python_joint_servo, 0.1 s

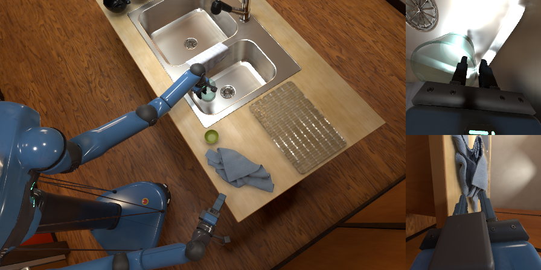R joints -25 33 79 55 -63 -143, 620 218 994, 25 92 -31, 8 30 95, 30. L joints 60 53 39 0 -91 90, 397 758 823, 0 0 -100, -50 -86 0, 28. Torso joints 603. Camera 651 130 2061, -15 30 -94, 97 22 -8
right.servo_j([-0.441, 0.571, 1.372, 0.955, -1.092, -2.499])
right.gripper.move(0.030)
left.servo_j([1.043, 0.919, 0.673, 0.004, -1.596, 1.570])
left.gripper.move(0.028)
torso.move(0.603)

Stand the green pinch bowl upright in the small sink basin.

right.servo_j([-0.440, 0.570, 1.374, 0.956, -1.092, -2.500])
left.servo_j([1.043, 0.910, 0.737, 0.004, -1.651, 1.570])
